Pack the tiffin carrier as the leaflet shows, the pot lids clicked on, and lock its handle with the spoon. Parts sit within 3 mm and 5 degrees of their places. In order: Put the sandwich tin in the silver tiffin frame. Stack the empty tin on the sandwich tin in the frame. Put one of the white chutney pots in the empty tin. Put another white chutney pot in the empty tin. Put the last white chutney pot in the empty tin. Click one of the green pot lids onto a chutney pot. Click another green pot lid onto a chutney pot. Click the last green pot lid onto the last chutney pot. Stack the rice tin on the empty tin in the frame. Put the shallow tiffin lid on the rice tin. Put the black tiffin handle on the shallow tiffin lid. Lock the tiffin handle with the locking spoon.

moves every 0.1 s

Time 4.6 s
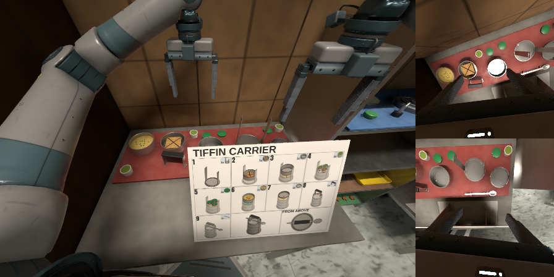C545 R570563330500600500599500490128e640534300 L488568374500600500599500489128e418537346 E505545

R499499499 L499499499
E510493
E536476
E568455
E593438
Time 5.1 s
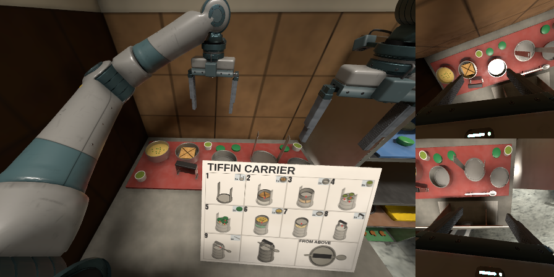C539 R585565316500600500596500473128e649536275 L512570373500600499596500473128e438539358 E515538

E599434
E582445
E551466
hold
hold
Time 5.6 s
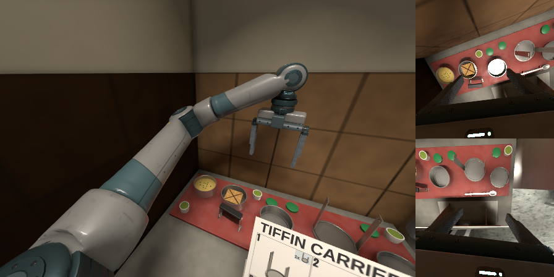C526 R608569283500600500582500443128e655540224 L557574361500600500582500443128e482543371 E535525

hold
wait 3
E496500
E480498
E451496
E418494
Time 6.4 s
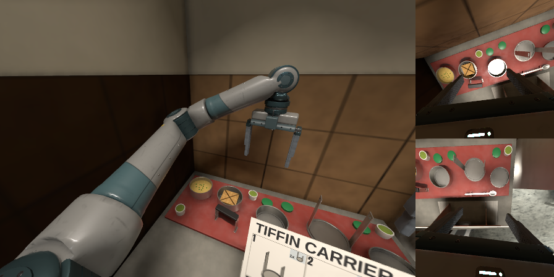C525 R604569290500600500586500449128e655540234 L549574365500600500585500448128e473543369 E531525

E387491
E365490
E355489
E357489
E372490
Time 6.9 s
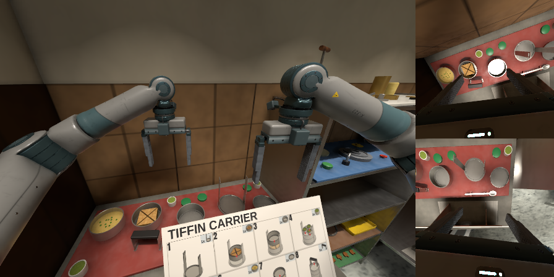C522 R545570342500600500599500514128e619541330 L454575365500600499599500514128e393544321 E492522

E397492
E432495
hold
hold
hold
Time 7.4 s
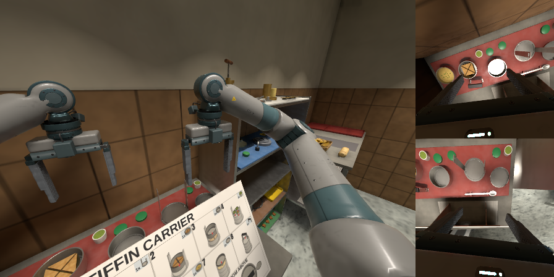C521 R502571351500600500587500549128e576541367 L410575339500600499587500548128e368544276 E471520

hold
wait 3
R500498498 L500498498
R500495498e499497501 L500495498e501497501
R500490498e499492501 L500490498e501492501
R500484499e499487501 L500485499e501486501
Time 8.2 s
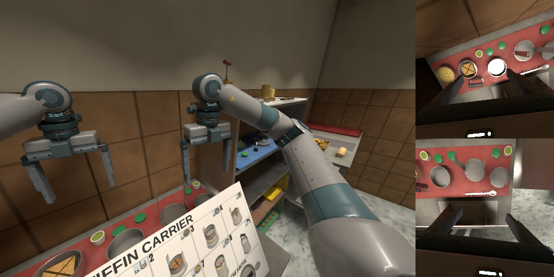C521 R501570351500600500587500550128e575542367 L409575338500600499587500549128e368545275 E470520

R500480499e499482501 L500480499e501482501
R500475499e499478501 L500475499e501477501
R500470498e498474500 L500470498e501473501
R500468498e497473500 L500468498e502472502
R500468498e497473500 L500469498e502473502
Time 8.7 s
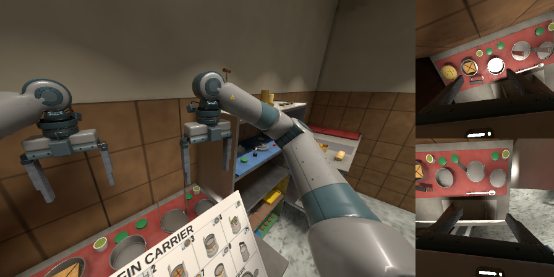C521 R501569351500600500587500550128e575542367 L409574338500600499587500549128e368544275 E470520

R500471499e498475501 L500471499e502474502
R500472499e498475501 L500472499e501475501
R500473499e498475501 L500472499e501474501
R500474498e499475501 L500474498e500475501
R500471498e498473501 L500471498e501473501
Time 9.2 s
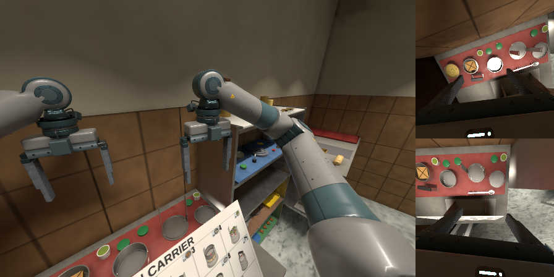C521 R501569351500600500587500550128e574542367 L409574338500600499587500549128e368544275 E470520

R500472498e499473501 L500472498e500474501
R500471498e499473501 L500471498e501473501
R500471498e498473501 L500471498e501473501
R500470499e498473501 L500470498e501472501
R500469499e498472501 L500469499e501471501
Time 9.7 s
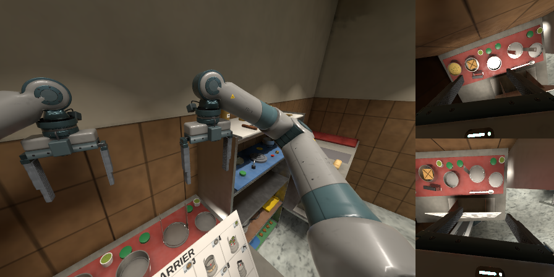C521 R501569351500600500587500550128e574542367 L409574338500600499587500549128e368544275 E470520

R500469498e498471500 L500469499e501471501
R500471498e498473500 L500471498e501473501
R500475498e498476501 L500475498e501477501
R499474498e498476501 L500475498e501477501
R499475499e498477501 L500475499e501477502
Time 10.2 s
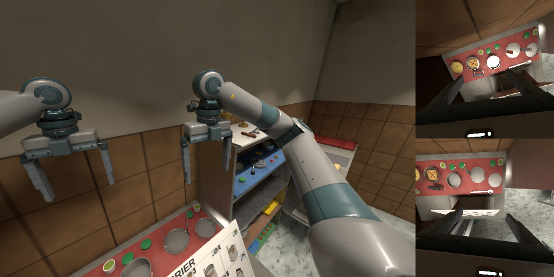C521 R501569351500600500587500550128e574541367 L409574338500600499587500549128e368544274 E470520

R500473499e498476501 L500473499e501475501
R500473498e499476501 L500473498e501475501
R500473498e499475501 L500473498e501475501
R500473498e498475501 L500473498e501475501
R500473498e498475501 L500473498e501475501
